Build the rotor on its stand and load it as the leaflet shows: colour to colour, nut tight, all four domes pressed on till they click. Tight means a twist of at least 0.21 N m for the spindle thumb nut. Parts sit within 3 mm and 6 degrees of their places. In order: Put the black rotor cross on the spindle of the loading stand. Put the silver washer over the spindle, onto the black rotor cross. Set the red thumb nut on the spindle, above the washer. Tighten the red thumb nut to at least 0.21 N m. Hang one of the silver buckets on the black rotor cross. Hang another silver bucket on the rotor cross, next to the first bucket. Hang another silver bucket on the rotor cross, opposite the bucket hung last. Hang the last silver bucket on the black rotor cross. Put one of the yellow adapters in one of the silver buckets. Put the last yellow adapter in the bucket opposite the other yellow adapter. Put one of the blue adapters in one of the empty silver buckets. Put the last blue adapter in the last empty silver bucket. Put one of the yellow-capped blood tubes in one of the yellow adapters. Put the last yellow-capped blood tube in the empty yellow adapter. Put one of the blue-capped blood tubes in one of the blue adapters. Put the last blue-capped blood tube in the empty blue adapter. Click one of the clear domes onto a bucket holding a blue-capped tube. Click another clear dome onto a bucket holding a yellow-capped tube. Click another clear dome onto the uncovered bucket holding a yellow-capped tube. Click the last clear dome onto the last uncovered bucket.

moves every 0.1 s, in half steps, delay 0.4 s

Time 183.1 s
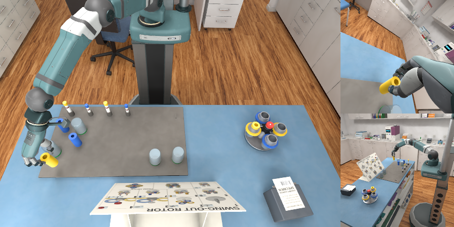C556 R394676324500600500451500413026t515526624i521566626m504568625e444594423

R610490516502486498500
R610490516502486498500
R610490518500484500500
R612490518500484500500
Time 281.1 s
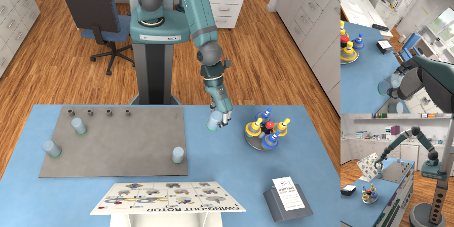C556 R553651354499600500543500410041t515519624i521575625m504576625e506550446

R604496541500482498500
R604498543500482500500
R604498541500482500500
R602498539500484498500
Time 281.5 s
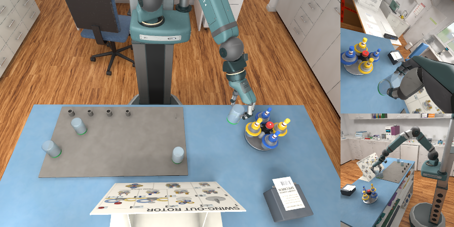C556 R575651362499600500556500417041t515519624i522575625m504576625e515552447

R602500541500484498500
R590508536500486500500
R567522526500490500500
R540538517500494498500
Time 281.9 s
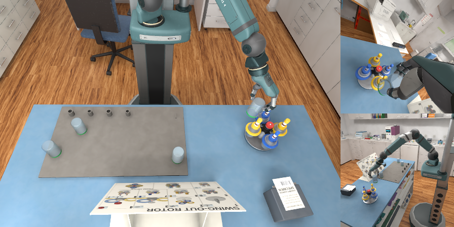C556 R597650370499600500566500425041t515519624i522575625m504576625e524557448

R517550509
R502554504
R500552500
R500538500
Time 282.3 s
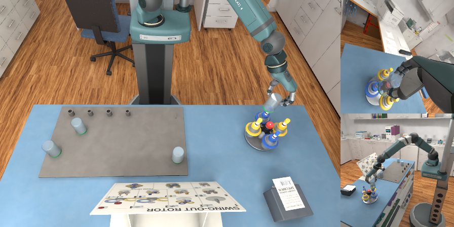C556 R615653377499600500574500432041t515519624i522575625m504576625e533564449

R498518500
hold
hold
R500500500
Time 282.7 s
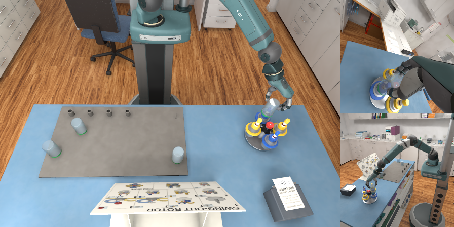C556 R618664378500600500574500433041t515519624i522575625m504576625e536569447

hold
hold
R500500500
hold
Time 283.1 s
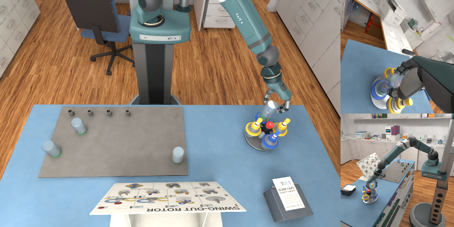C556 R618666378500600499574500433041t515519624i522575625m504576625e537570446

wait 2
R500504500
R500508500
R500512500
R498512500
hold
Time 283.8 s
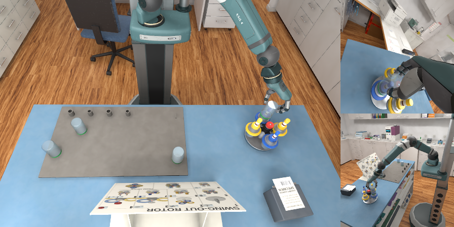C556 R618667378500600499574500433041t515519624i522575625m504576625e537570446

hold
hold
hold
hold
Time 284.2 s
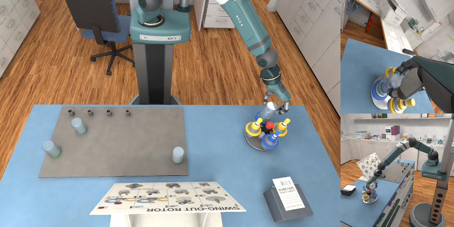C556 R618669378500600500574500433041t515519624i522575625m504576625e538571446

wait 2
R500510500
R500518500
R500518500
R500510500
R498498500
R498488500
